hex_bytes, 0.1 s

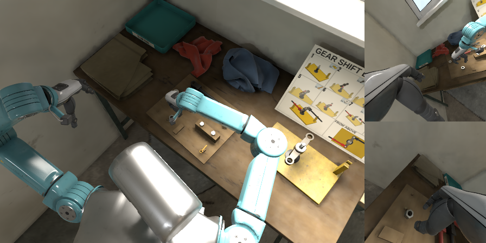R -81 945 531, 0 100 -1, -57 1 82, 22, tips 15 21 124, 15 73 125, 6 44 74. L -336 670 396, 0 100 0, -24 0 -97, 96, tips 15 12 123, 21 -106 124, 4 -106 125. Base. Camera 1830, -5 89 45, 100 5 0

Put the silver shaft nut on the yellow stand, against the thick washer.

80880F808800800800C5A800800800800800800800800800800800800800800800000800800800800800800800800800800800800
